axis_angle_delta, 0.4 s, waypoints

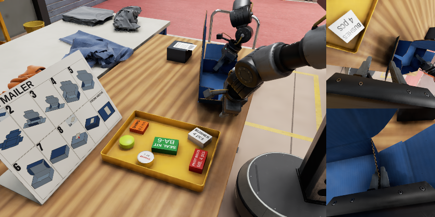R 497 -152 34, 51 3 -86, 6 -100 0, 3. L 464 288 110, 17 -53 -83, 4 -84 55, 50. Base. Camera 526 1025 635, 16 -78 -60, -98 -20 0

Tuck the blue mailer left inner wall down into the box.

right position: 0.0 -0.2 -0.6; rotation: -0.09 -0.94 -0.33 0.3; gripper: 0.5
left position: 1.4 -1.8 -5.0; rotation: -0.97 -0.03 -0.23 7.9
base: 0.0 0.0 0.0
